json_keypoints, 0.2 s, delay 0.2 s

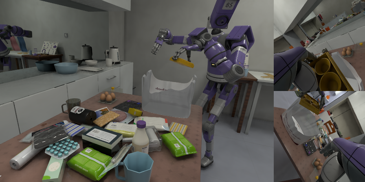R 467 -280 334, 38 -17 -91, 58 81 9, 96, tips 15 -12 123, 21 106 124, 4 106 125, -13 107 122. L 507 78 314, 33 -6 -94, -93 16 -34, 96, tips 15 21 119, 21 -112 121, 4 -110 124, -13 -109 121. Base. Camera 1344 912 465, -49 -82 -31, -86 50 4
{"right": {"points": [421.1, -259.4, 442.9, 433.3, -326.4, 328.3, 500.7, -232.6, 339.3], "thumb": [15.0, -12.1, 123.1], "index": [21.1, 105.7, 124.2], "middle": [4.0, 106.4, 125.3], "ring": [-12.5, 106.8, 121.6]}, "left": {"points": [466.8, 85.6, 427.1, 453.2, 87.7, 294.5, 560.7, 69.2, 333.9], "thumb": [15.5, 20.6, 118.9], "index": [21.1, -112.3, 121.5], "middle": [4.2, -109.7, 123.9], "ring": [-12.6, -109.5, 120.8]}, "base": [0.0, 0.0, 0.000]}

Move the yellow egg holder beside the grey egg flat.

{"right": {"points": [420.5, -258.9, 443.2, 432.8, -325.9, 328.6, 500.2, -232.1, 339.7], "thumb": [14.9, -12.0, 123.1], "index": [21.1, 105.6, 124.2], "middle": [3.9, 106.3, 125.3], "ring": [-12.6, 106.7, 121.6]}, "left": {"points": [466.2, 86.2, 427.5, 452.6, 88.3, 294.9, 560.1, 69.7, 334.3], "thumb": [13.3, 8.7, 121.9], "index": [20.7, -102.3, 125.5], "middle": [4.4, -102.8, 124.9], "ring": [-12.0, -103.2, 122.6]}, "base": [-0.6, -18.4, 0.018]}
